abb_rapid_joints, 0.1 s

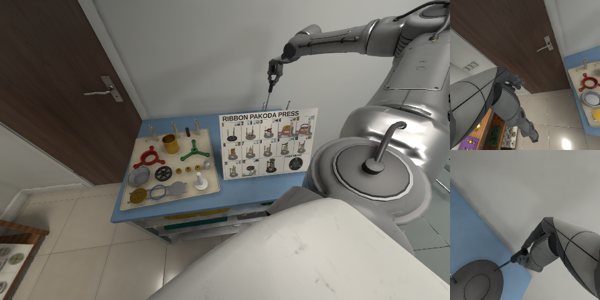R joints 86 100 -103 89 97 -36 17, 606 -687 266, 0 0 -100, 99 -16 0, 5, tips 16 36 134, 17 65 136, 7 49 67, -11 47 60. L joints 62 69 -19 124 75 -107 57, 583 313 465, 0 0 -100, -100 0 0, 104, tips 9 10 133, 25 -112 135, 7 -113 135, -11 -113 131. Torso joints 747. Base. Head -35 50. Camera 118 -45 641, 52 -36 -77, -57 -82 0
T_ROB_R: MoveAbsJ [86.2,99.9,-103.2,89.0,97.4,-35.5,16.8], vmax, fine, tool0;
T_ROB_R: g_MoveTo 4.6;
T_ROB_R: Set_thumb [16.2,36.2,133.6];
T_ROB_R: Set_index [17.1,65.3,135.7];
T_ROB_R: Set_middle [7.4,48.9,67.3];
T_ROB_R: Set_ring [-10.7,47.1,60.3];
T_ROB_L: MoveAbsJ [61.8,69.1,-18.6,124.2,75.1,-106.6,56.8], vmax, fine, tool0;
T_ROB_L: g_MoveTo 103.7;
T_ROB_L: Set_thumb [8.8,9.9,133.1];
T_ROB_L: Set_index [24.9,-112.5,134.8];
T_ROB_L: Set_middle [6.5,-112.6,135.3];
T_ROB_L: Set_ring [-11.3,-113.2,131.3];
Set_torso [747.4];
Set_base [0.0,0.0,0.0];
Set_head [-35.0,50.4];

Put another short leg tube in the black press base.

T_ROB_R: MoveAbsJ [83.6,98.7,-102.9,87.0,102.3,-33.4,13.5], vmax, fine, tool0;
T_ROB_R: g_MoveTo 0.0;
T_ROB_R: Set_thumb [20.2,49.7,129.6];
T_ROB_R: Set_index [19.1,50.8,130.7];
T_ROB_R: Set_middle [7.3,48.2,67.5];
Set_head [-34.9,50.4];
